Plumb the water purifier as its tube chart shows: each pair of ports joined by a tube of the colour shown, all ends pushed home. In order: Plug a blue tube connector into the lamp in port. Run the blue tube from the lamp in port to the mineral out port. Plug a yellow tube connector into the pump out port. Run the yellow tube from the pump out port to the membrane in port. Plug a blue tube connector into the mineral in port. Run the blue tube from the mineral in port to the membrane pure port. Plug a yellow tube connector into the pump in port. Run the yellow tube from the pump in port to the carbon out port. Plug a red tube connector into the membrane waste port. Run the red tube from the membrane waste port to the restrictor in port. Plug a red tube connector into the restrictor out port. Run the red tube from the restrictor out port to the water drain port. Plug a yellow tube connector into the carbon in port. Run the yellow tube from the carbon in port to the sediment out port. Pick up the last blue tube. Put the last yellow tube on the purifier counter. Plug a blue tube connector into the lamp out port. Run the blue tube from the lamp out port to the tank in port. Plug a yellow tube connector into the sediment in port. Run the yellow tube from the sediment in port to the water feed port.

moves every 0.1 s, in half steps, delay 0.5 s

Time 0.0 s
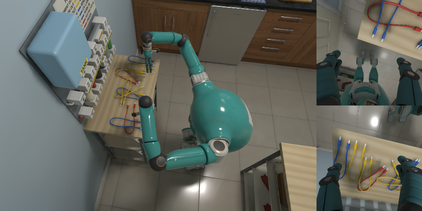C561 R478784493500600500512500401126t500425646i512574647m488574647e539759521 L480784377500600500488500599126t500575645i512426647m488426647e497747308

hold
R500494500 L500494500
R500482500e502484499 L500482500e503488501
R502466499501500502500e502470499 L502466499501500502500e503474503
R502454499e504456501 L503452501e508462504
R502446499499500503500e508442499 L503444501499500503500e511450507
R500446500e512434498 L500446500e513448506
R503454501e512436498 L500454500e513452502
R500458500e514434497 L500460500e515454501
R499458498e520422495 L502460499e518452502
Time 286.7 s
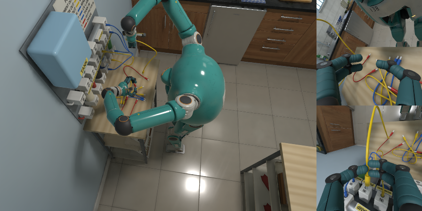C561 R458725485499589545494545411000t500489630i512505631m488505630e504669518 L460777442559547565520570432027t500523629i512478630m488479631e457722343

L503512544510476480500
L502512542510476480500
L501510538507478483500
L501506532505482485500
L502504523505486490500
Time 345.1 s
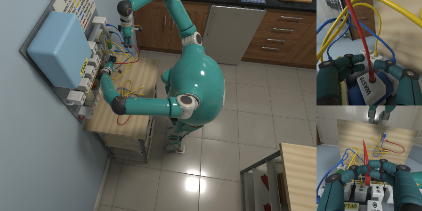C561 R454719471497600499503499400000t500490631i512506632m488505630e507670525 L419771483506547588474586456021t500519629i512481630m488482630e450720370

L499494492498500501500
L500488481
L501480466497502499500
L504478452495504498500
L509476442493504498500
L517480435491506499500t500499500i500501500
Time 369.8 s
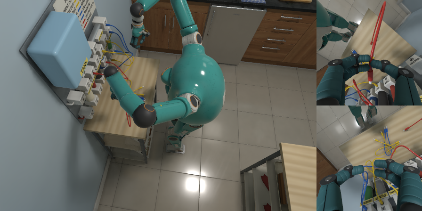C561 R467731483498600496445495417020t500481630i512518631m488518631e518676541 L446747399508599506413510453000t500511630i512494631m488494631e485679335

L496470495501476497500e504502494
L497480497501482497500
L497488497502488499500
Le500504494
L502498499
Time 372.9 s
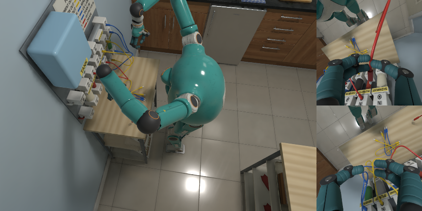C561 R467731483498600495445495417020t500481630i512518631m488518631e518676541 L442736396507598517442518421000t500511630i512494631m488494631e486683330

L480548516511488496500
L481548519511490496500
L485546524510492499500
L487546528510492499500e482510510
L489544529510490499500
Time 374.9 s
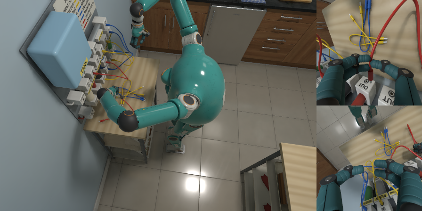C561 R467731483498600495445495417020t500481630i512518631m488518631e517676541 L426784427505584553475553419000t500511630i512494631m488494631e463703342

L484506510502498499500
L491502505
hold
hold
hold
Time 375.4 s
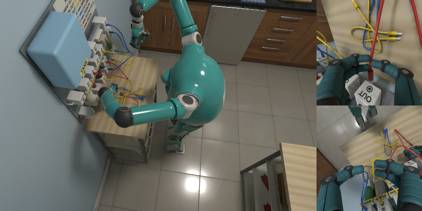C561 R467731483498600495445495417020t500481630i512518631m488518631e517676541 L421791436502582558480557420000t500511630i512494631m488494631e458709349

hold
L498500501
L494498502
L492498501499502503500
L492498501
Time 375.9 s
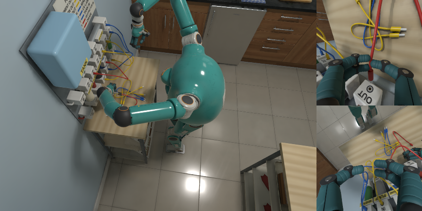C561 R467731483498600495445495417020t500481630i512518631m488518631e517676541 L420792437502581558481557420000t500511630i512494631m488494631e457709349

L492498501
L490498501
L490498501501502502500
L490498501
L492500501
L492500501
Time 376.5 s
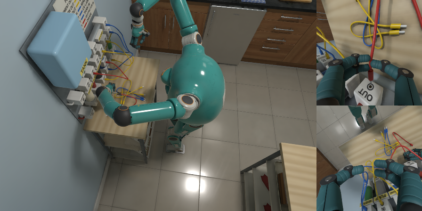C561 R467731483498600495445495417020t500481630i512518631m488518631e517676542 L418791437501582558479557420000t500511630i512494631m488494631e457710350

L492500501
L492500501
L492500501
L494500502
L496500501
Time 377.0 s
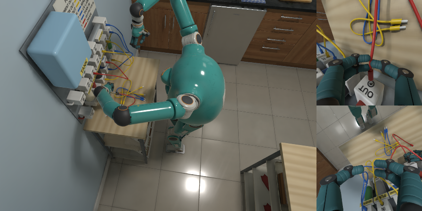C561 R467731483498600495445495417020t500481630i512518631m488518631e517676542 L415791438501582558478557421000t500511630i512494631m488494631e456711351

hold
hold
hold
L494498500
L488498502
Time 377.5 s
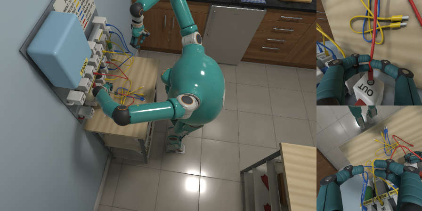C561 R467731483498600495445495417020t500481630i512518631m488518631e517676542 L413791438501582558478557421000t500511630i512494631m488494631e456712352

L486500503
L487498500
L489498500
L485498499
L485500501
L485498499
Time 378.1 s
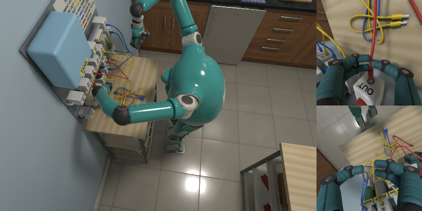C561 R467731483498600495445495417020t500481630i512518631m488518631e517676542 L412791438502582558478557421000t500511630i512494631m488494631e455713353

L485498499
L483500500
L483500500
L485500499
L485498499
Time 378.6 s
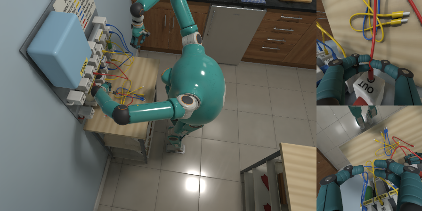C561 R468731482498600495445495417020t500481630i512518631m488518631e517676542 L411790438502582558478557421000t500511630i512494631m488494631e455713353

L483498500
L483500500
L480500498
hold
hold
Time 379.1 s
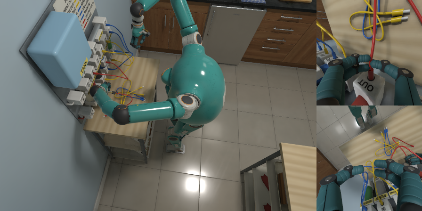C561 R468731482498600495445495417020t500481630i512518631m488518631e517676542 L410790438502582558478557421000t500511630i512494631m488494631e455714354

hold
L478500499
hold
hold
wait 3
L487500498
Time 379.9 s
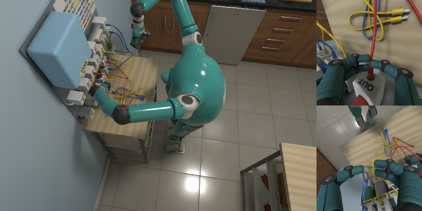C561 R468730482498600495445495417020t500481630i512518631m488518631e517676542 L410790438502582558478557421000t500510629i512494631m488494630e455714354

L495500498
L503500497
L507500495
L509500497
L510500499i500505497m500505498
L510500499
Lm500505497
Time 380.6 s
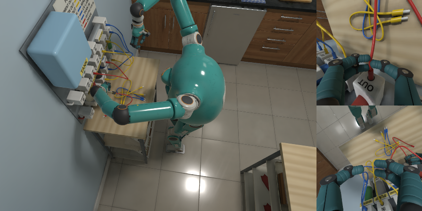C561 R467731483498600495445495417020t500481630i512518631m488518631e517676542 L411790438501582558478557421000t500510630i512494631m488494630e455713353

L506502500i500506497
hold
hold
hold
L502500499500500500500
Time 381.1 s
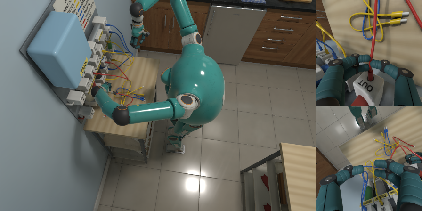C561 R467731483498600495445495417020t500481630i512518631m488518631e517676542 L411790438501581558478557421000t500510630i512494631m488494631e456712352

hold
hold
hold
L500500500
hold
hold
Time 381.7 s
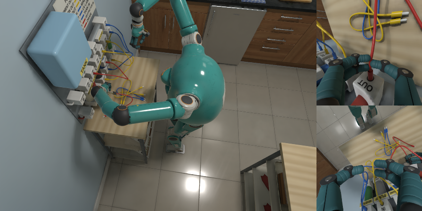C561 R467731483498600495445495417020t500481630i512518631m488518631e517676542 L411790438501581558478557421000t500511630i512495631m488494631e456712352

hold
L502500499i500505496
L504500501t500498497i500500497m500501498
L506502500t500504499i500493499m500493499
L506502500t500508500i500488500m500489500
Lt500508500i500489500m500489500
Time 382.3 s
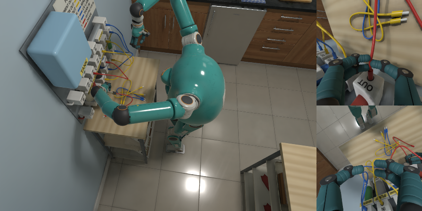C561 R467731483498600495445495417020t500481630i512518631m488518631e517676542 L411790438501581558478557421000t500511630i512495631m488494631e456713352

hold
Lt500502500i500497500m500497500
hold
Lt500503500i500497500m500497500
hold
hold
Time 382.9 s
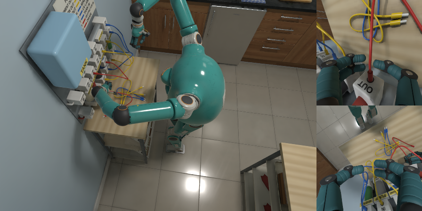C561 R467731483498600495445495417020t500481630i512518631m488518631e517676542 L412790438501582558478557421019t500519629i512483631m488483630e456712352

hold
L500498500
L502490495497498499500
L505482490
L505476485496496499500
L507476476494494500500
L512484468491490499500
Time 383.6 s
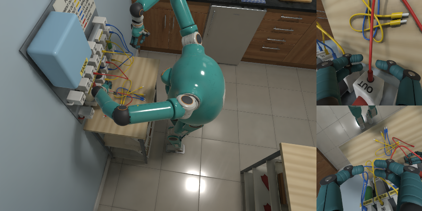C561 R467731483498600495445495417020t500481630i512518631m488518631e517676542 L412790438501581558478557421026t500522629i512479631m488479631e456712352

L516498462487484498500t500499501i500501500m500501500
L514506461485482499500
L513510464484480497500t500498500
L510516467482480498500t500499500i500501500m500501500
L506516470482480498500
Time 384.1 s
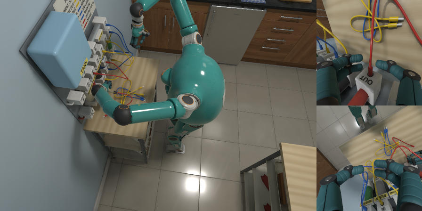C561 R467731483498600495445495417020t500481630i512518631m488518631e517676542 L413785433499584555482553417026t500522629i512479631m488479631e459705349

L503516471483480495500t500498499i500502499m500502499
L501518474483480495500t500501500i500501500m500501500
L498522475483480495500t500498499i500502499m500502499
L496524478485480495500t500501500i500500501m500500501
L496528478485478495500t500498499i500501500m500501500
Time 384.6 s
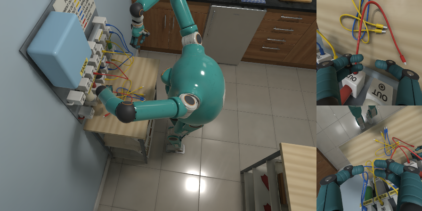C561 R467731483498600495445495417020t500481630i512518631m488518631e517676541 L416788423491591541498541409023t500521630i512480630m488480630e463695351

L496532476485478493500t500500501i500500501m500500501
L496536478485480493500
L497540480487478492500
L497542484487478494500t500499500m500501500
L495544485487480494500i500501500
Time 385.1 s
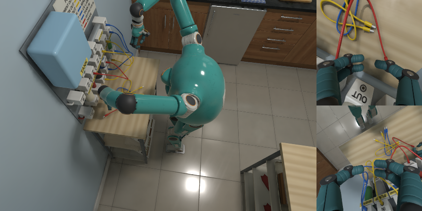C561 R467731483498600495445495417020t500481630i512518631m488518631e517676541 L416794416489596525518527405021t500520629i512482630m488481630e463691360

L497540491489484493500
L496532495492488496500
L497524497493492498500
L497516499496494499500
hold
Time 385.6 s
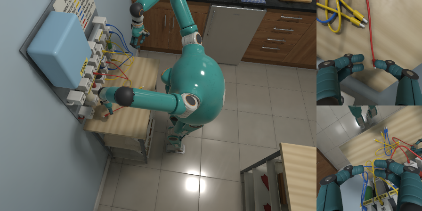C561 R467731483498600495445495417020t500481630i512518631m488518631e517676541 L415805410492599510539512409021t500519630i512482631m488482631e459695370

hold
hold
L499504498499498498500
L497510499499496498500
L496516499499494496500
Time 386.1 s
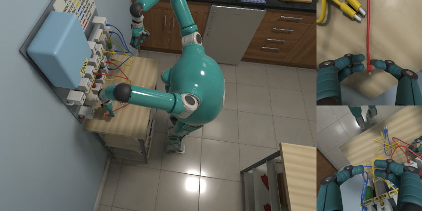C561 R467731483498600495445495417020t500481630i512518631m488518631e517676541 L414812408495600503548505412019t500519630i512483631m488482631e457699375

L494518500499492496500
L496520501499494498500
L500522500
L500516500
L500508500
L500504500
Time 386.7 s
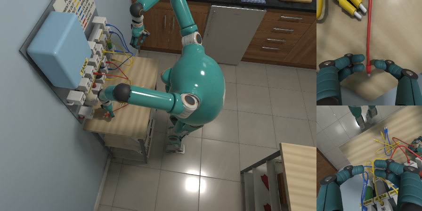C561 R467731483498600495445495417020t500481630i512518631m488518631e517676542 L413814408497600502551504414019t500519630i512483631m488482631e456702376

hold
hold
hold
hold
L500502500
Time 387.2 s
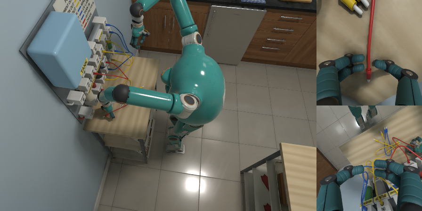C561 R467731483498600495445495417020t500481630i512518631m488518631e517676542 L413818408497600502553503415019t500519630i512483631m488482631e455704377

Lt500496500i500505500m500505500
hold
Lt500496500i500505500m500505500
Lt500496500i500505500m500505500
Li500505500m500505500
Lt500497500i500505500m500505500
Lt500496500i500505500m500505500
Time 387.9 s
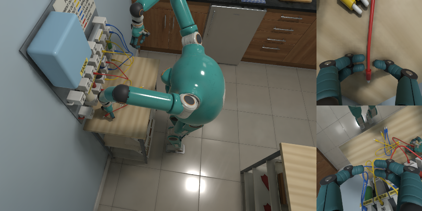C561 R467731483498600495445495417020t500481630i512518631m488518631e517676542 L413819408497600502553503415014t500516629i512486631m488485631e455705377

Lt500496500i500506500m500505500
L500502500t500495499i500506499m500506499
Lt500500499i500507499m500506499
Li500504499m500507499
Lt500497498i500503498m500503498
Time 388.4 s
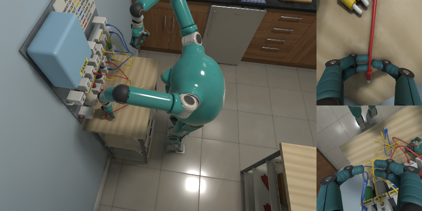C561 R467731483498600495445495417020t500481630i512518631m488518631e517676542 L413819408497600502553503415004t500512630i512491631m488491631e455705377

Lt500493497i500504497m500504497
Lt500491496i500506496m500505496
hold
hold
hold
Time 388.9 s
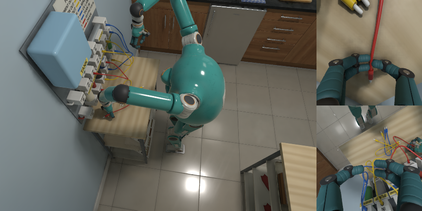C561 R467731483498600495445495417020t500481630i512518631m488518631e517676542 L413819409497600502553503415002t500514631i512494632m488495632e455705377

Lt500492496
hold
hold
L500498500
L500494500
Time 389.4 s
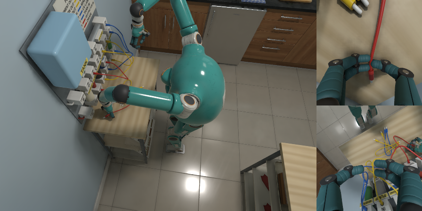C561 R467731483498600495445495417020t500481630i512518631m488518631e517676541 L413819408497600502553503415000t500512630i512494631m488495631e455705377

L500488500
L502482499
L504478499
L503474497
L506472494504508501500
L509474488510518503500
L508474487510524505500
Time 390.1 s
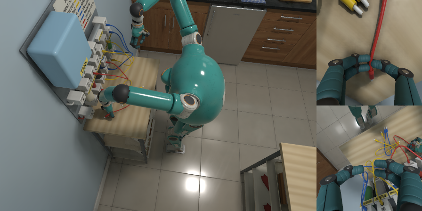C561 R467731483498600495445495417020t500481630i512518631m488518631e517676542 L413817408497600502553503415000t500511630i512494632m488495631e455703376

L508476487510524503500
L504476486510524505500
L504476486510522505500
L503476484510522503500e514500442
L505478483510524503500e515512433
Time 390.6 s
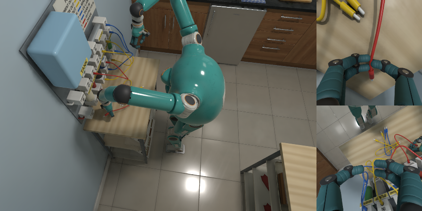C561 R467731483498600495445495417020t500481630i512518631m488518631e517676542 L415810406496600507545508411000t500511630i512494632m488495631e458697369

L502480482510524505500e516518431
L498474484510522505500e517518435
L502484480508522504500e514528438
L496478478508524506500
L496474478510524505500e522520450
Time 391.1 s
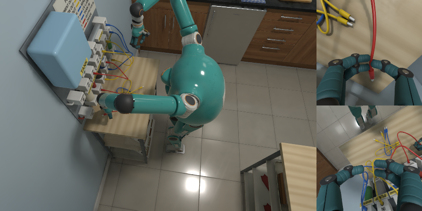C561 R467731483498600495445495417020t500481630i512518631m488518631e517676542 L416803403495598517523518404000t500511630i512494632m488495631e461697353

L498482477510522503500
L496480476510522505500
L496486478510522503500
L492484484510520503500
L490488489508516504500
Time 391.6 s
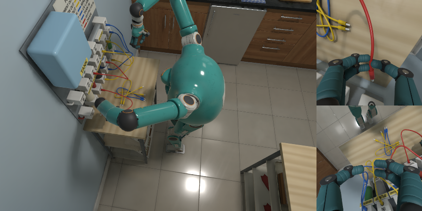C561 R467730483498600495445495417020t500481630i512518631m488518631e518676541 L416797398495596527500527404000t500511630i512494632m488495631e466703337

L489494493505512502500
L488496496
L493498498500502500500
L497500499500502500500
L500500500
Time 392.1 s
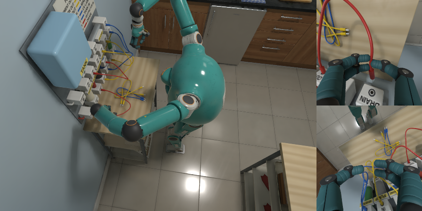C561 R467731483498600495445495417020t500481630i512518631m488518631e518676541 L414792392498593537480535409000t500511630i512494632m488495631e470707329

hold
hold
L498500501
L496500499501502502500
L494500500499504503500
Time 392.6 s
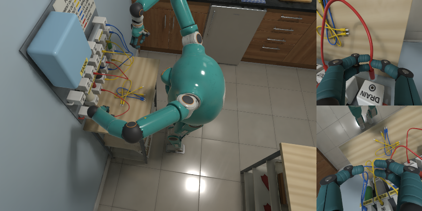C561 R467731483498600495445495417020t500481630i512518631m488518631e518676541 L412791391499592538476537410000t500511630i512494632m488495631e469708329

L493500498499506503500
L491498499501506502500
L491498499501506502500
L491498499499506503500
L491498499499506503500
L491498499
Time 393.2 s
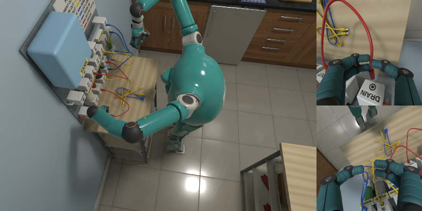C561 R467731483498600495445495417020t500481630i512518631m488518631e518676541 L411791392499593538474536411000t500511630i512494632m488495631e469708330

L491498499
L492500501
L492500501
L492500503
L492500503
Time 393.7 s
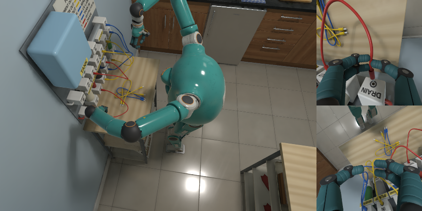C561 R467731483498600495445495417020t500481630i512518631m488518631e518676541 L409791391499593538468535412000t500511630i512494632m488495631e468709331

hold
hold
hold
L496500499
L489500500
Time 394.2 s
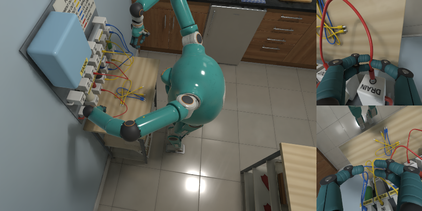C561 R467731483498600495445495417020t500481630i512518631m488518631e518676541 L407791392499593538468535412000t500511630i512494632m488495631e466710332

L488500502
L490500501
L490500501
L488498502
L488498502
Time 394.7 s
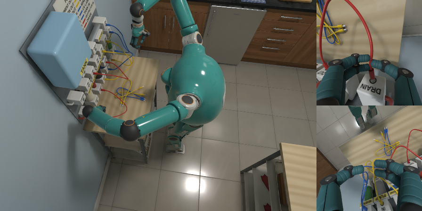C561 R467731483498600495445495417020t500481630i512518631m488518631e518676541 L406791392499593538468535412000t500511630i512494632m488495631e466710333

L487498500
L485498501
hold
L485500501
L488500502
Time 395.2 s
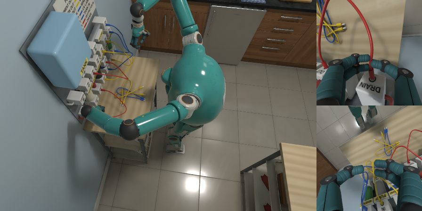C561 R467731482498600495445495417020t500481630i512518631m488518631e518676541 L405791392499593538468535412000t500511630i512494632m488494631e465711334

L488498502
L485498501
hold
L484500502
hold
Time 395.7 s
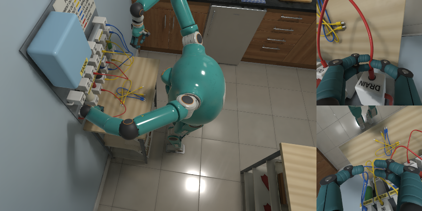C561 R467731482498600495445495417020t500481630i512518631m488518631e518676541 L403791392499593538468535412000t500511630i512494632m488494631e464711335

hold
L482498502
hold
hold
hold
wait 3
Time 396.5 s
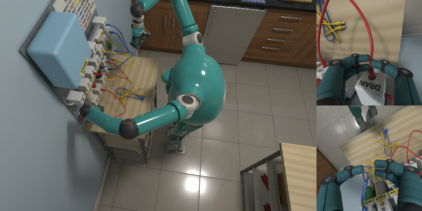C561 R468730482498600495445495417020t500481630i512518631m488518631e518676541 L403791392499593538468535412000t500511630i512494632m488494631e464712335

hold
L487500500
L496500499
L504500499
L508500499
L510500499
L510500499
L510500499
L508500499
L506500500
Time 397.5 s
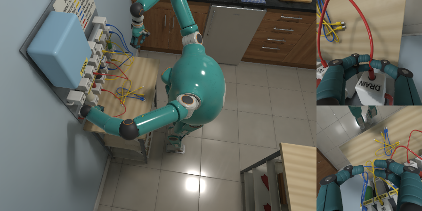C561 R467731483498600495445495417020t500481630i512518631m488518631e518676541 L404791392498593538468535412000t500511630i512494632m488494631e465711333

L504502501
hold
hold
L502500499500500500500
hold
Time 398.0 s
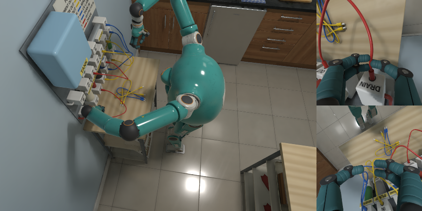C561 R467731483498600495445495417020t500481630i512518631m488518631e518676541 L405790392498593538468535412000t500511630i512494632m488494631e466710333

hold
hold
L500500500
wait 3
L502500499
R506508498500506500500 L504500499t500495496i500504497m500504497
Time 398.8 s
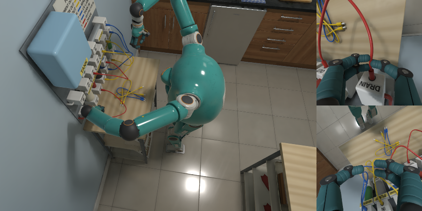C561 R467731483498600495445495417020t500481630i512518631m488518631e518676541 L404790392498593538468535412000t500511630i512494632m488494631e465711333

R511516496500514500500 L506500500t500497498i500501498m500500498
R515522495500520500500 Lt500507499i500489499m500489499
R516528492500526500500 Lt500511499i500485499m500485499
R518534491500530500500 L506490494501500497500t500512500i500485499m500485500
R518536491500532500500 L506476487502498495500t500508500i500491499m500491500
R516538490500532500500 L507464485504496492500t500502500i500497500m500497500
R516542490499534498500e501492491 L514460485505494490500
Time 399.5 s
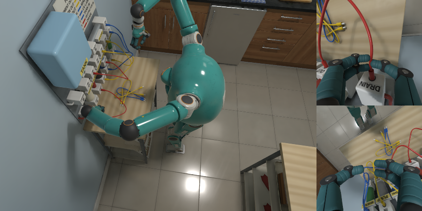C561 R468733482498600496439495421020t500481630i512518631m488518631e518676542 L404790392498593538468535412001t500511630i512493631m488494631e466710333

R514542491499534498500 L523458486509490482500
R513540489500534500500e490502495 L531460487511488477500
R511540488500534500500e480510498 L533466491512488474500
R509542488500532500500 L535476490512486473500
R505542490500532500500 L533482491512486473500
